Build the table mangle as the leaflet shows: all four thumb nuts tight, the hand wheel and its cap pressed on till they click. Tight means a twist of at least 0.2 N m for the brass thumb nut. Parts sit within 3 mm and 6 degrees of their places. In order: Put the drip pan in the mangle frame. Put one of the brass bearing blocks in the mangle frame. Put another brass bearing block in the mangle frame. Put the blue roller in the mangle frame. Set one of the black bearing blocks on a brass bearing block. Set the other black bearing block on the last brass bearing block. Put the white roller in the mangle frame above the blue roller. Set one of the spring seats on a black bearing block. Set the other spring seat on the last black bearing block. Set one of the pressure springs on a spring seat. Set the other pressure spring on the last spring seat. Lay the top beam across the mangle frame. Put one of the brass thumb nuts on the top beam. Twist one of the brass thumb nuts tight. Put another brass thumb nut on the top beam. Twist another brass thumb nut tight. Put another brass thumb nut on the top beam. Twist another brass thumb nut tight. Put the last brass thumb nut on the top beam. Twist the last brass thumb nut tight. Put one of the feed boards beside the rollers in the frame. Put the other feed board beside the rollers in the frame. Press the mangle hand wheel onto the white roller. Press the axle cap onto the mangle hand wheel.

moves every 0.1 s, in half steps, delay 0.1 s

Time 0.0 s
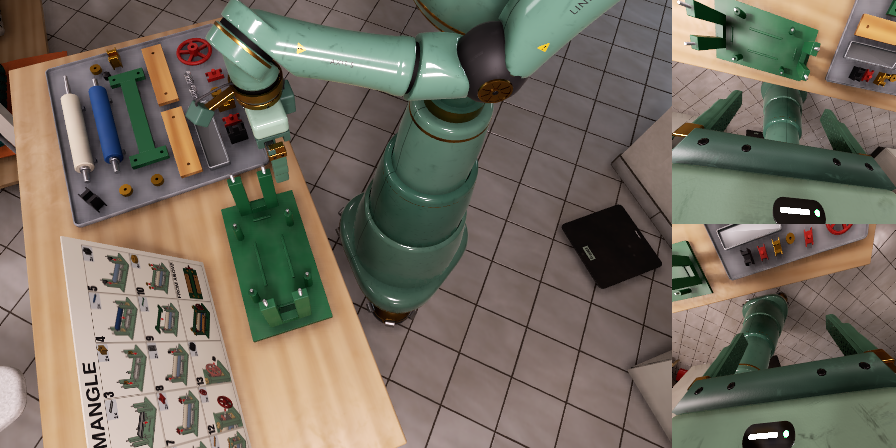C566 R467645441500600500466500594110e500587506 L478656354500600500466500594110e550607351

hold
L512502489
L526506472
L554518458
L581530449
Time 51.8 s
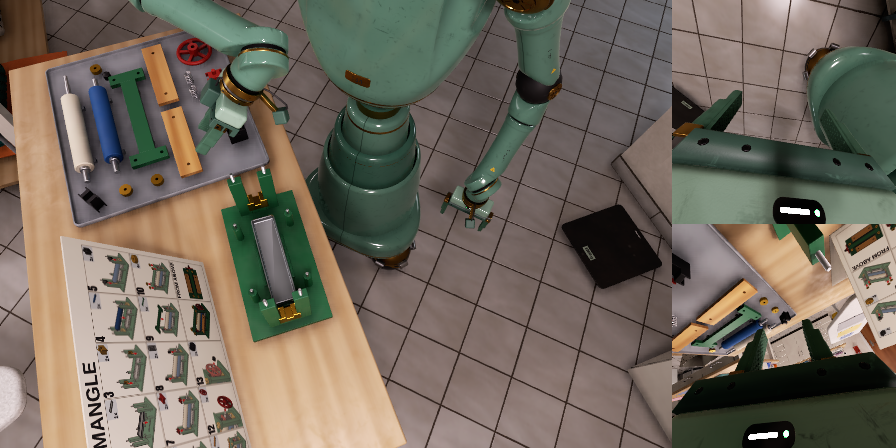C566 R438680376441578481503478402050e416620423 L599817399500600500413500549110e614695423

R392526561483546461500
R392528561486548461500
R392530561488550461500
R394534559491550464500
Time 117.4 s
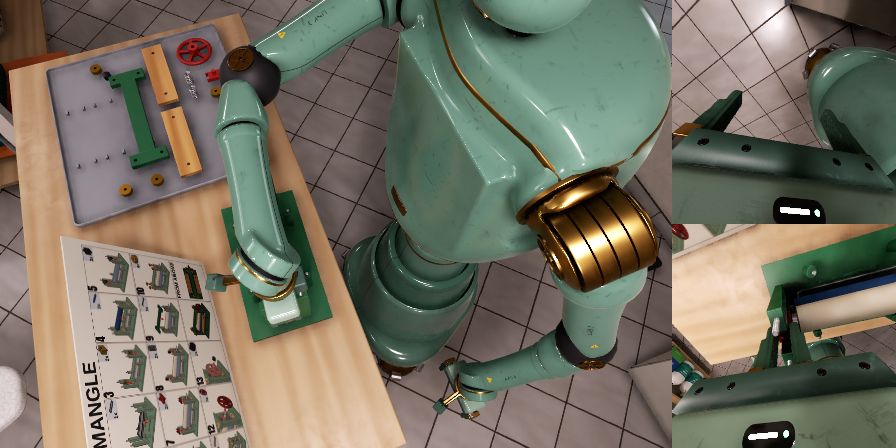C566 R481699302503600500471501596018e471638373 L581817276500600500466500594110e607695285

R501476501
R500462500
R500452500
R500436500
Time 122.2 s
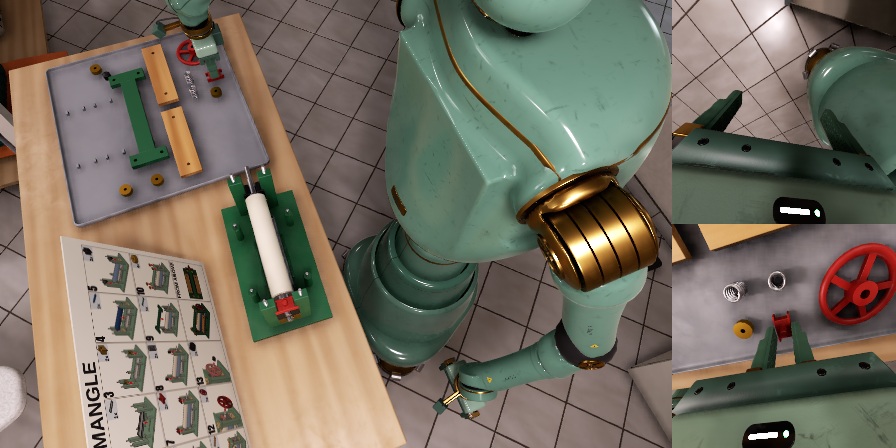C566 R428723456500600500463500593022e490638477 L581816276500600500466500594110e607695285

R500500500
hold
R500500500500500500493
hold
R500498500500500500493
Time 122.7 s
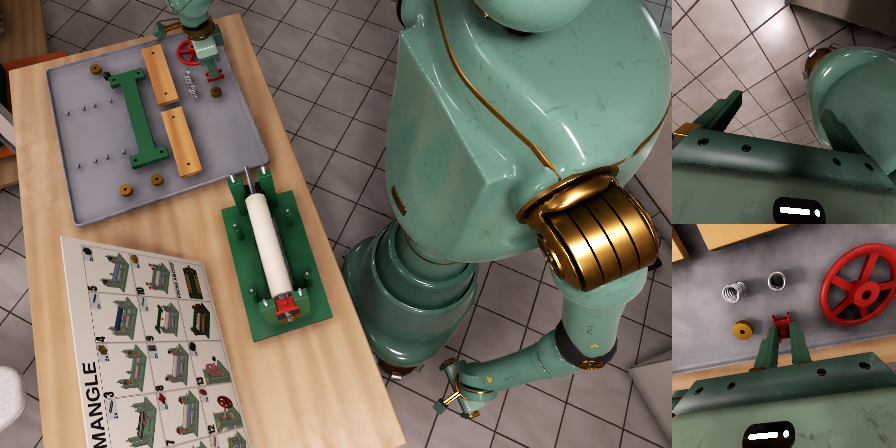C566 R428724456500600500463500593015e490638476 L581816276500600500466500594110e607695285

hold
R500498500500500500497
hold
R501498499500500500497
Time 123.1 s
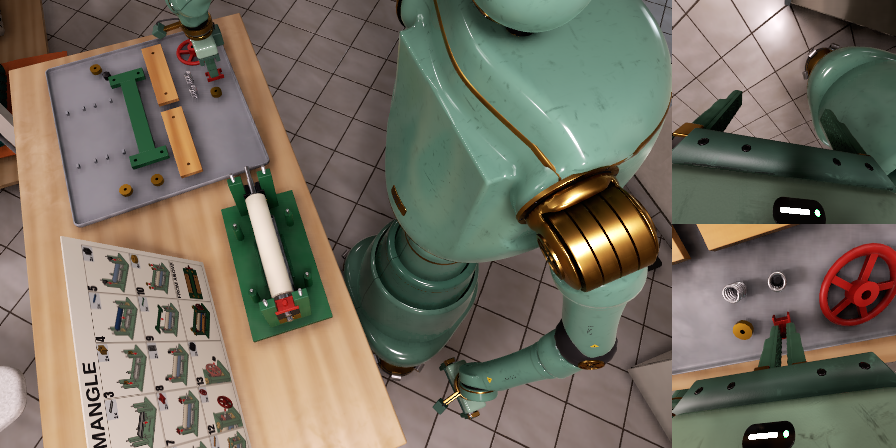C566 R428724456500600500463500593009e490638476 L581816276500600500466500594110e607695285

R501492499
R500482500501500501497
R500470500
R500462500500500500500
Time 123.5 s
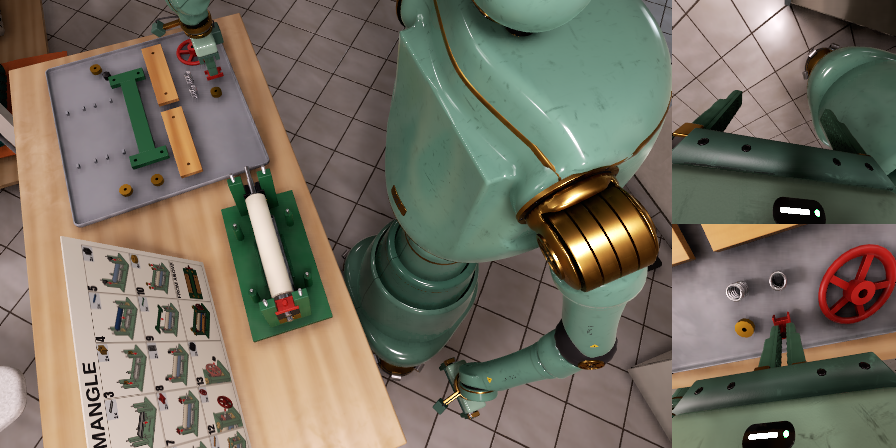C566 R428721456500600501463499593009e490638477 L581816276500600500466500594110e607695285

R501452501
R500448500
R501464501
hold
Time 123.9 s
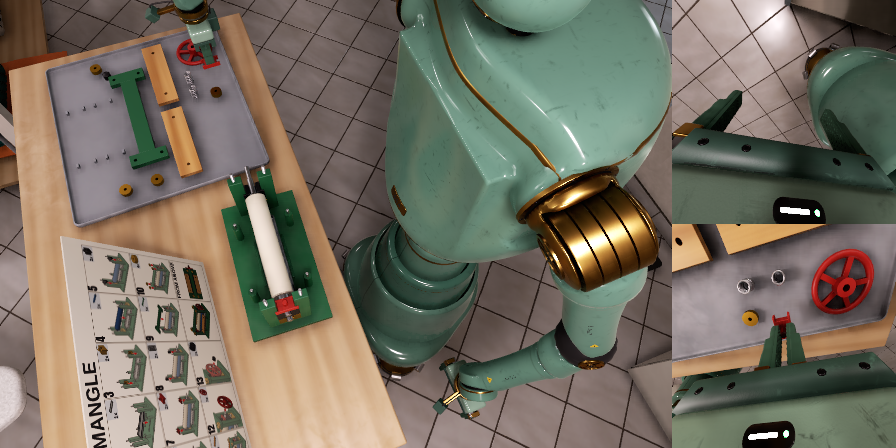C566 R428712456500600501463499593009e492634479 L581816276500600500466500594110e607695285

hold
hold
hold
R503480492
R509458478
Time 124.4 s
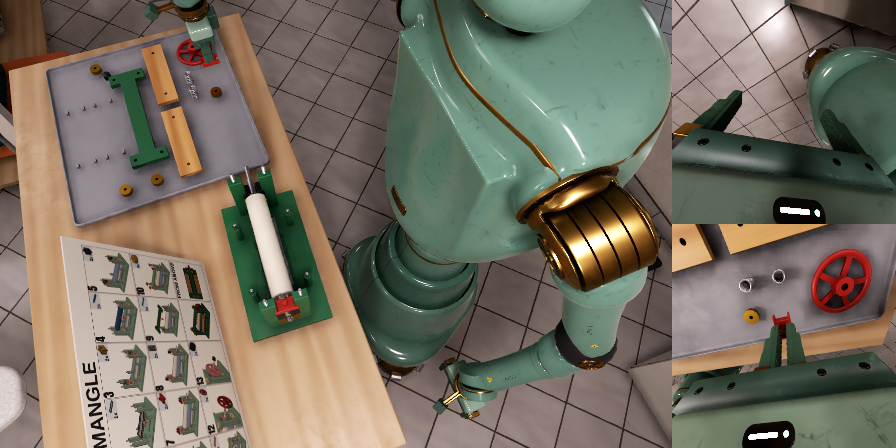C566 R428711456500600501463499593009e492634479 L581816276500600500466500594110e607695285

R518442452500502500500
R529438429
R537438408
R540442396500502497500
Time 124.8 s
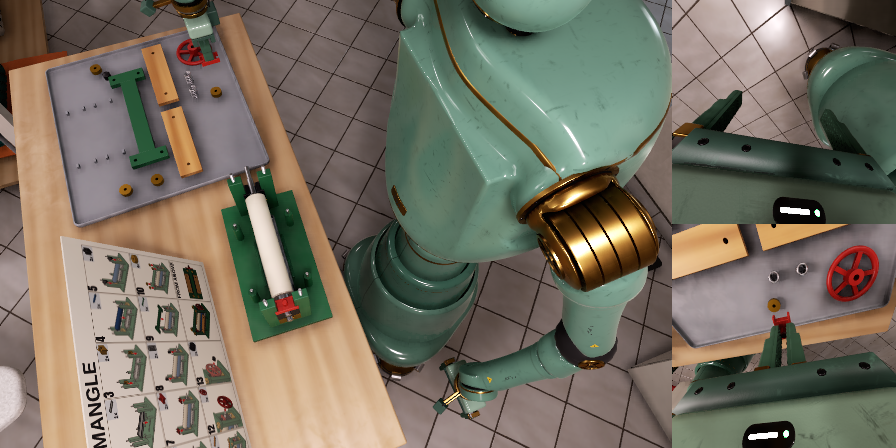C566 R432699444499600501464499593009e493631480 L581816276500600500466500594110e607695285

R543448391500504497500e469492479
R544452387e463494472
R546454385499502499500
R546460385499504499500
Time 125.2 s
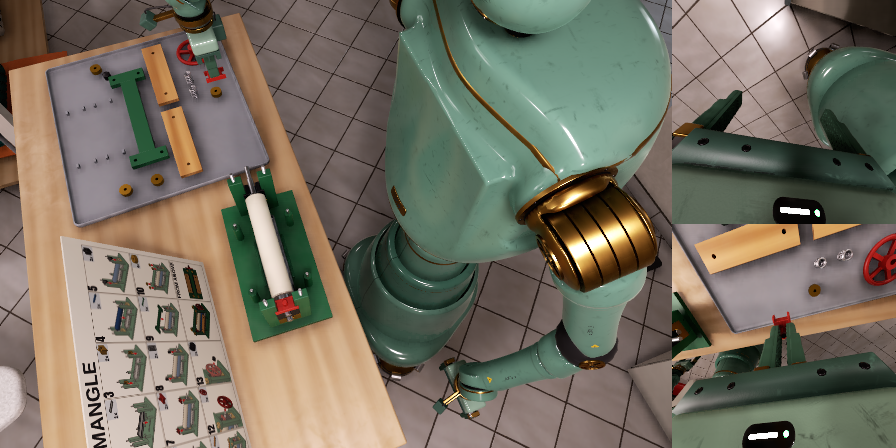C566 R440689422500600501466499594009e488630477 L581816276500600500466500594110e607695285

R544464384
R546466382500502497500
R547468381500502497500
R547472384499504499500
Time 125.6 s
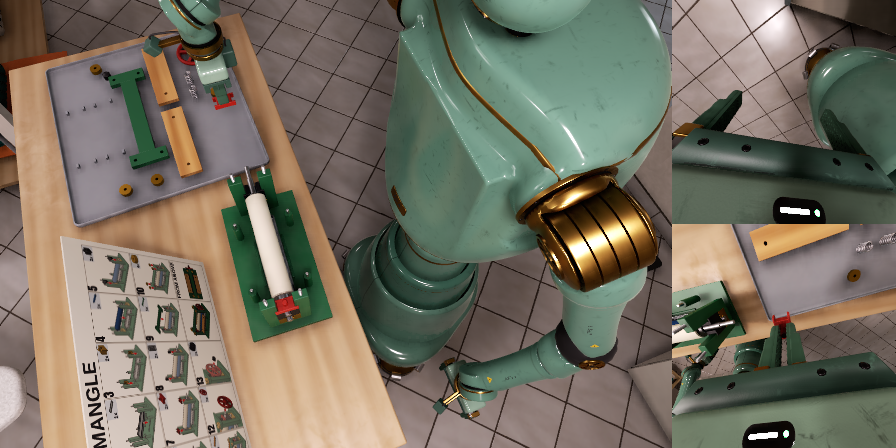C566 R449681397501600501468499595009e477630466 L581816276500600500466500594110e607695285

R547476384
R546482385499502499500
R543490396500502500500
R535500412
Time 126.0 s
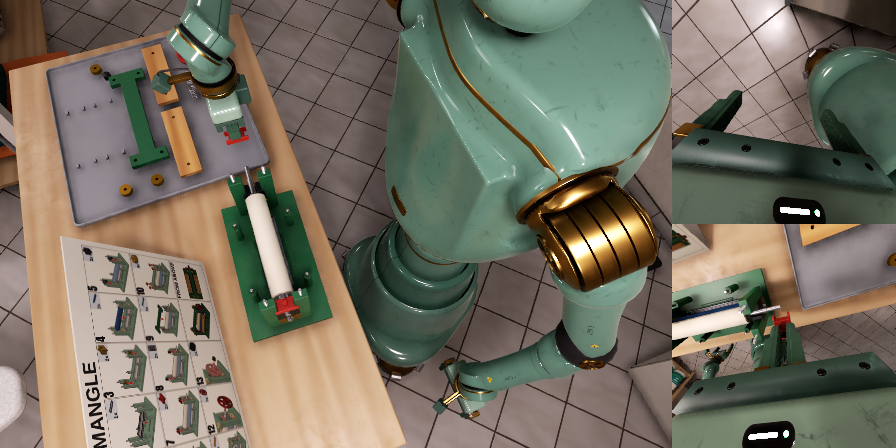C566 R458677373501600501470499595009e465627447 L581816276500600500466500594110e607695285

R524512438499502499500
R515518464
R508516485
hold
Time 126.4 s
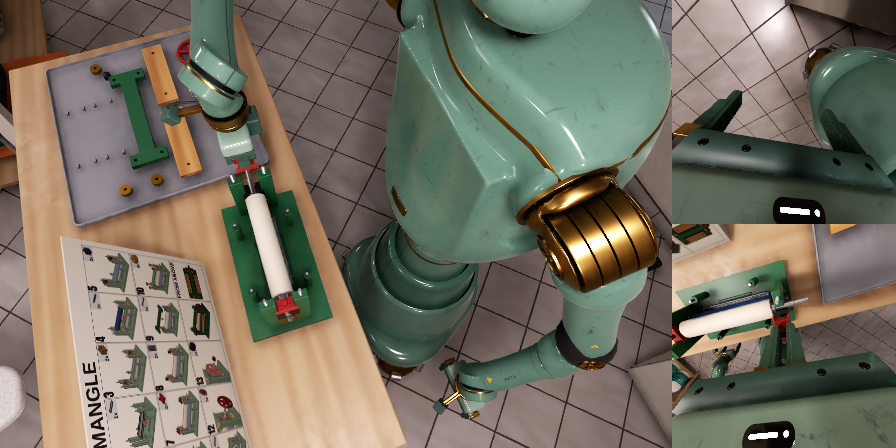C566 R462679362502600501471499596009e460626434 L581817276500600500466500594110e607695285

hold
hold
R497504500499498501500
R493510498
R494518500500498500500
